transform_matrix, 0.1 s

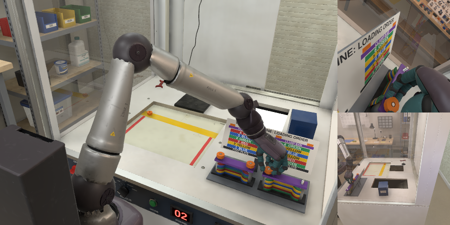R 457 -368 87, 0 1 -100, 7 -100 -1, 17, tips 10 32 123, 24 62 124, 6 65 124, -10 40 61, -21 40 55. Base. Camera -337 -417 693, 78 40 -49, 46 -89 1
matrix: 0.998 0.065 0.003 0.457 0.065 -0.998 0.006 -0.368 0.003 -0.006 -1.000 0.087; gripper: 0.017; thumb: 0.010 0.032 0.123; index: 0.024 0.062 0.124; middle: 0.006 0.065 0.124; ring: -0.010 0.040 0.061; little: -0.021 0.040 0.055
base: 0.000 0.000 0.000

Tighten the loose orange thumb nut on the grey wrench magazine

matrix: 0.971 -0.238 -0.005 0.456 -0.238 -0.971 0.001 -0.369 -0.005 0.000 -1.000 0.088; gripper: 0.001; thumb: 0.020 0.062 0.111; index: 0.021 0.050 0.120; middle: 0.005 0.048 0.117; ring: -0.010 0.040 0.060; little: -0.021 0.040 0.054
